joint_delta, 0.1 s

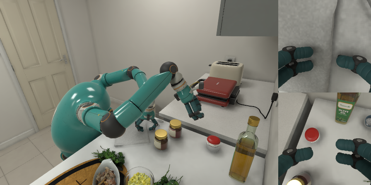R joints 126 92 -65 90 -99 93 -39, 599 -432 231, 55 -20 -81, -42 -91 -6, 32, tips 0 -25 130, 12 24 131, -12 24 131. L joints 144 7 -94 66 -53 79 82, 383 -211 -2, -12 1 -99, 99 -1 -12, 33, tips 0 26 129, 12 -24 131, -12 -24 131. Torso joints 374. Camera 304 -970 614, 6 90 -43, 99 -10 -7

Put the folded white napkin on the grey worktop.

R500500500500500500500499t500500500i500500500m500501500 L496500497506497493503501t500500500i500500500m500500500
